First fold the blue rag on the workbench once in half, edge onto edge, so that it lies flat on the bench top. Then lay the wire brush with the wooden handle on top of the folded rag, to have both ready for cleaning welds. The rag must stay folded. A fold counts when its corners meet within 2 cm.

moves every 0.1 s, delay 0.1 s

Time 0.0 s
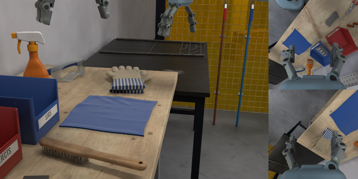C521 R537548508499600500416500445104e599510460 L471522406499600500416500446104e505432342

hold
L500500499
L499500498500501500500
L498500495500504500500
R501499499 L496501492501507500500
L494503489501509500500
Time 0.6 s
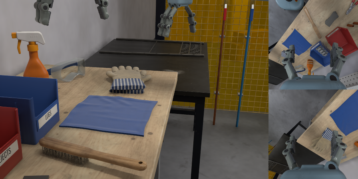C521 R537548508500600500416500445104e599509461 L471522405500600500415500448104e505433341

L493505486501511500500
R500499500 L491506483500513500500
L490508482501516500500
L490510481501519501500
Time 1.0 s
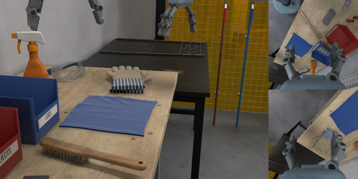C521 R537548508499600500416500445104e599510460 L468524400500600502408501461104e501438333

L489513480501521501500
L489516480501522502500
L489519482502524502500
L490522484502526503500
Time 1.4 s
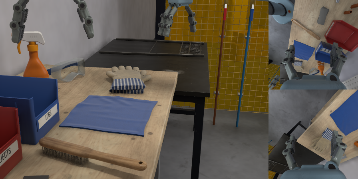C521 R537548508499600500416500445104e599509461 L463529392500600504401500489104e496451320

L490525487502527504500
L491528491502527505500
L493530495502528505500
L495530500502529506500e496562489
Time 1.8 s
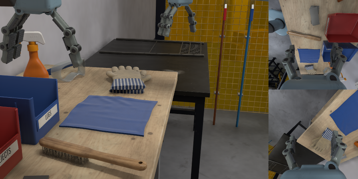C521 R537548508499600500416500445104e599509461 L458540387497600508404495527104e492473310

Re501500500 L497530506502529507500e499567495
L499530512503529508500
L501530517502529509500
L503528522502528509500
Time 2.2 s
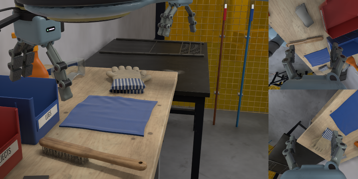C521 R537548508499600500416500445104e599509461 L457552389493599514424486563104e491499307

L506525528502526509500
L508521531502525509500
L510517534502524510500
L512513536501523510500
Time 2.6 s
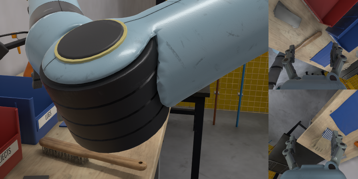C521 R537548508499600500416500445104e599509461 L458563399488597521455476586104e494526315

L514510537501521510500
L515506537501520509500
L516503536501518508500
L517499534500516507500
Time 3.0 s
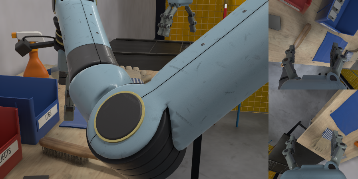C521 R537548508499600500416500445104e599509461 L464567414483595527488471595104e501546331

L518497532500515507500
L517496530500513506500
L516495526500511506500
L515494522500510505500
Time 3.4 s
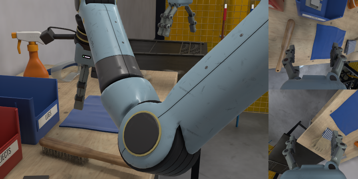C521 R537548508500600500416500445104e599509461 L471567427480593531512471595104e509556348

L514494519500509504500
L511495516500507503500
L509496512500505502500
L506497507500503501500
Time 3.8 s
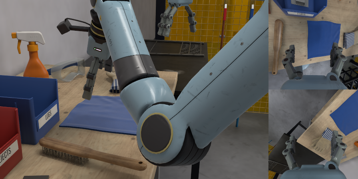C521 R537548508499600500416500445104e599509461 L476565436479592533525472593104e516560359

L503497503
hold
L501499500
hold
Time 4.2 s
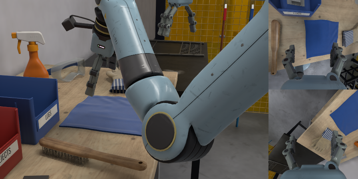C521 R537548508499600500416500445104e599509461 L478564438479592534528473592104e517561362

hold
L500507500498500498460
L499515501496501496460
L499525502492501492460
L499532502490500490460
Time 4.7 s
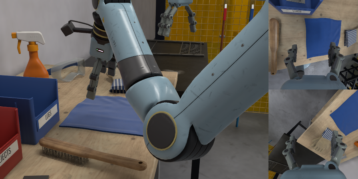C521 R537548508499600500416500445104e599509461 L477568438483594530528475593088e518561363

L499538502488500488460
L498539502488500488469
L499537502491500491500
L499533501494499495500
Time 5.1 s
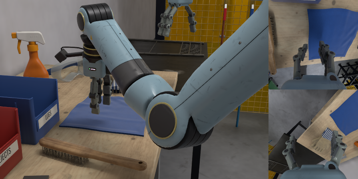C521 R537548508499600500416500445104e599509461 L476584439499599514525487596036e519560370

L500526500497499498500
L500519499
L500511499
hold
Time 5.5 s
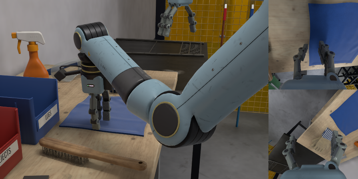C521 R537548508499600500416500445104e599509461 L476594439503600510524490597036e521560373

hold
hold
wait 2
L501502500
L501504500
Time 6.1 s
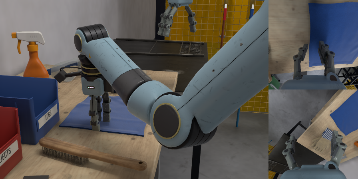C521 R537548508499600500416500445104e599509461 L476594439502599510524490597036e521560372

L501505500
L500504499
L500504499
L500504499
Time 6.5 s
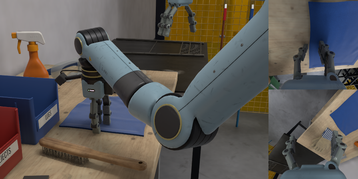C521 R537548508499600500416500445104e599509461 L476596439502599510523490597036e522561372

L500499500
hold
hold
hold
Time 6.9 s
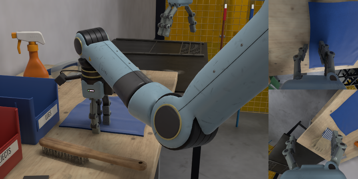C521 R537548508499600500416500445104e599509461 L476596439502599510524490597036e522561372

hold
hold
L501501500
L501502500
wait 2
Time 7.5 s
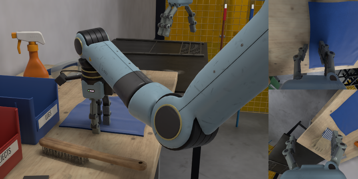C521 R537548508499600500416500445104e599509461 L476596439502599510524490597036e522561372

hold
L501502500500500499464
hold
hold
L501501500
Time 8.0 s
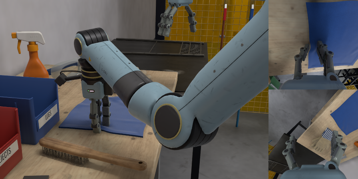C521 R537548508499600500416500445104e599509461 L476597439503599510524490597019e522561372

hold
hold
hold
hold
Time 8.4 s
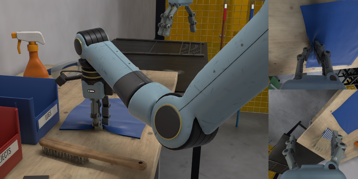C521 R537548508499600500416500445104e599509461 L476597440503599510524490597004e522561372

hold
hold
L500496493
L501492487
L501492479
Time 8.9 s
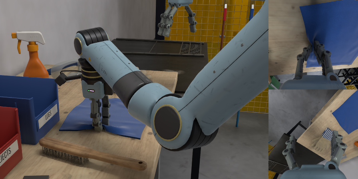C521 R537548508499600500416500445104e599509461 L476596438503599510524490597004e521561371

L502495474
L502500474
L502502479
L501502488
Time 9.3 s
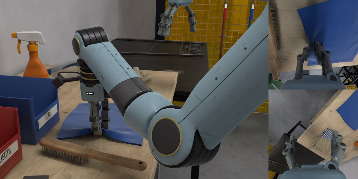C521 R537548508499600500416500445104e599509461 L477594428502599510523490597004e520563361

hold
hold
hold
L500500500500500500531
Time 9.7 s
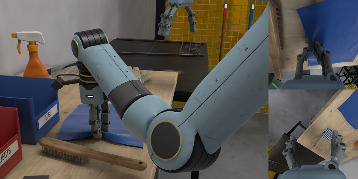C521 R537548508499600500416500445104e599509461 L477595426503599510524490597004e519563358

hold
hold
hold
hold
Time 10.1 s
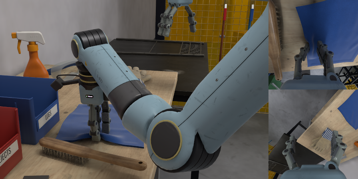C521 R537548508499600500416500445104e599509461 L477595427503599510523490597033e519563358

hold
L501498499501500501500
L500491499502500502500
L500483501503500504500
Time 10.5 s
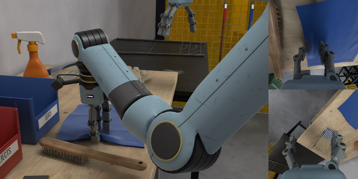C521 R537548508499600500416500445104e599509461 L477595426502599510524489597036e519563358

L501477510504500505500
L503476520503499506500
L506478534501499505500
L508484545499498504500
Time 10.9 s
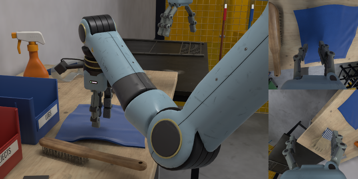C521 R537548507500600500416500445104e599509461 L478586432495599515524487596036e519563360

L510489551496497502500
L510492551493497500500
L511495551491497498500
L511498550490496498500
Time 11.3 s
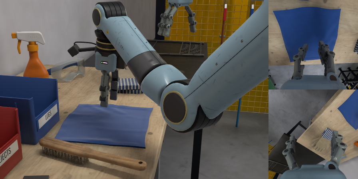C521 R537548508499600500416500445104e599509461 L481581452493599508520494598036e527558384

L511499548490496498500
L510499544490497497500
L508499534493498498500
L505500523495498499500
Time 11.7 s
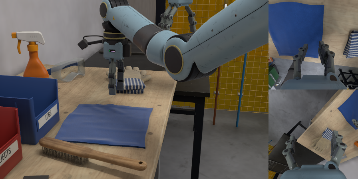C521 R537548508499600500416500445104e599510460 L486581471498600492515508598036e529541407

L503500511
hold
hold
hold
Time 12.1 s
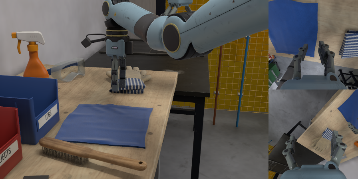C521 R537548508499600500416500445104e599509461 L487581475498599489514511598036e529532413

L500507499
L500515499
L500523498
L500525498
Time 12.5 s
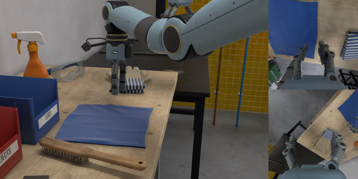C521 R537548508499600500416500445104e599509461 L487585475498599489514511598036e529532413

L500522498500499500500
L500516499
L500508500
hold
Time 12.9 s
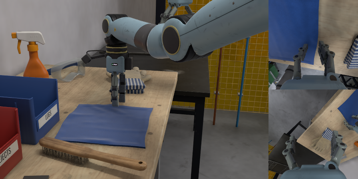C521 R537548508499600500416500445104e599509461 L486594474499599489513511599036e529533412

hold
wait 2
L500500500
L500502500
L500504500
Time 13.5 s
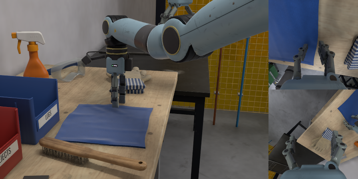C521 R537548508499600500416500445104e599509461 L486594475499599489513511599036e529533412

L500505499
L500504499
L501504500
L501504500
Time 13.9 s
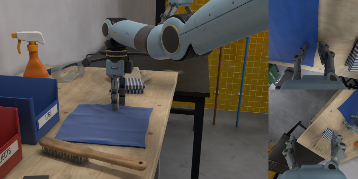C521 R537548508499600500416500445104e599509461 L486596475499599489513511599036e528532413

L500499499
L500499499
hold
hold
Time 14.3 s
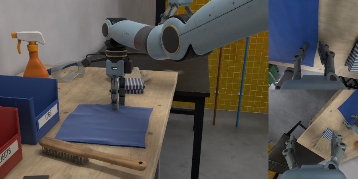C521 R537548508499600500416500445104e599509461 L486596475499599489513511599036e528532412

hold
hold
L501500500
L501501500
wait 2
L501502499500500500464
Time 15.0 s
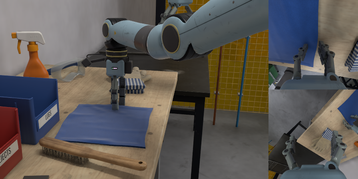C521 R537548508499600500416500445104e599509461 L486596475498599489513511599035e528532413

hold
hold
L500501499
hold
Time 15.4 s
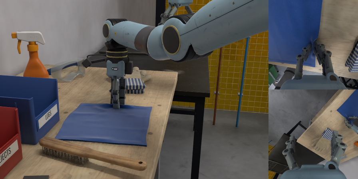C521 R537548508499600500416500445104e599509461 L486597474498599489513511599006e529533413

hold
hold
hold
L500494498503500499500
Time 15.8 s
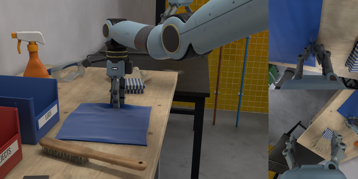C521 R537548508499600500416500445104e599509461 L486597475498599489513511599004e528532413

L499487495507500499500
L498482491510500499500
L499480487512500498500
L498482482515500497500
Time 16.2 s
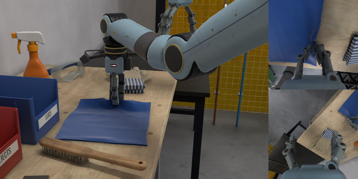C521 R537548508500600500416500445104e599509461 L486591472499600499513501599004e530541407

L498485479518500497500
L497488476520500497500
L497490474520500497500
L497492469520500497500
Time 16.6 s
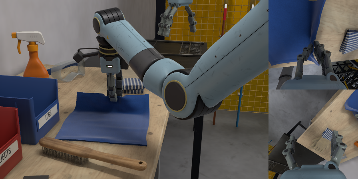C521 R537548508500600500416500445104e599509461 L485586464503597525513475596004e528555391

L496495465521500497500
L496498462521501497500
L497501462521501496500
L497507463518501496500
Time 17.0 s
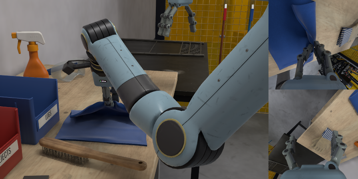C521 R537548508500600500416500445104e599509461 L483584450506586550512449586004e522564362

L497512465515500497500
L497515467511500498500
L498514470509500499500
L498510476
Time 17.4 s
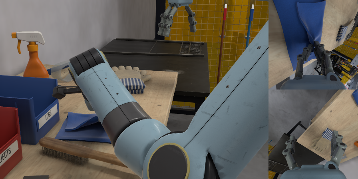C521 R537548508499600500416500445104e599509461 L482589436509575565510434575004e516560332

L498506483
L499503491
L500501497
hold
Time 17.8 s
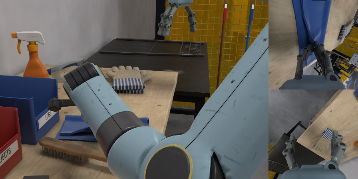C521 R537548508499600500416500445104e599509461 L481592430509573567510432573004e515556322

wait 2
L499499496
L498499492
L497500490
L497500491501500500500
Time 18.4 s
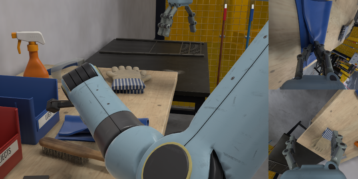C521 R537548508499600500416500445104e599509461 L480592428509573567510432573004e514554320

hold
L499499498
hold
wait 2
L501499500500500500518
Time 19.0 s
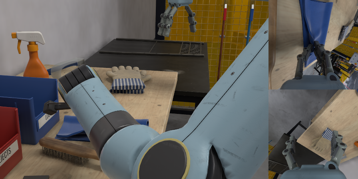C521 R537548508499600500416500445104e599509461 L480592426509573568510432573004e513552317

hold
hold
L500500500
L500498497
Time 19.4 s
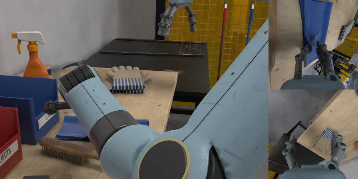C521 R537548508499600500416500445104e599509461 L480592426509573568510432573022e513552317

L499492491
L497486485499500501500
L496483482497501503500
L494482481493502506500
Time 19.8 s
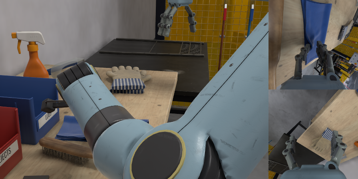C521 R537548508499600500416500445104e599509461 L479589423508574567510432573022e510547313

L491480480487502510500
L488480478483503514500
L486483477481503516500
L486489477480504516500
